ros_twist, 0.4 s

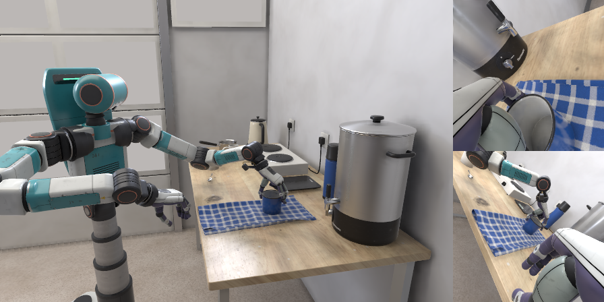R 485 -42 1032, 4 25 -97, 17 95 26, 30, tips 15 25 122, 21 70 123, 4 70 123, -13 70 119, -28 72 108. L 596 422 942, 0 0 -100, -100 -8 0, 85, tips 15 3 122, 24 -103 119, 6 -91 123, -8 -29 64, -17 -31 56. Camera 1087 -608 1478, -56 78 -28, 82 57 -2

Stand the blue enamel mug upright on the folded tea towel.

right_twist: {linear: {x: 0.000, y: 0.000, z: 0.000}, angular: {x: 0.00, y: 0.00, z: 0.00}}
right_gripper: {position: 0.030}
right_thumb: {thumb_x: 0.000, thumb_y: 0.000, thumb_z: 0.000}
right_index: {index_x: 0.000, index_y: 0.000, index_z: 0.000}
right_middle: {middle_x: 0.000, middle_y: 0.000, middle_z: 0.000}
right_ring: {ring_x: 0.000, ring_y: 0.000, ring_z: 0.000}
right_little: {little_x: 0.000, little_y: 0.000, little_z: 0.000}
left_twist: {linear: {x: 0.000, y: 0.000, z: 0.000}, angular: {x: 0.00, y: 0.00, z: 0.00}}
left_gripper: {position: 0.093}
left_thumb: {thumb_x: 0.000, thumb_y: 0.019, thumb_z: 0.000}
left_index: {index_x: 0.000, index_y: 0.000, index_z: 0.000}
left_middle: {middle_x: 0.000, middle_y: -0.034, middle_z: 0.000}
left_ring: {ring_x: -0.002, ring_y: -0.002, ring_z: 0.018}
left_little: {little_x: 0.000, little_y: -0.002, little_z: 0.022}
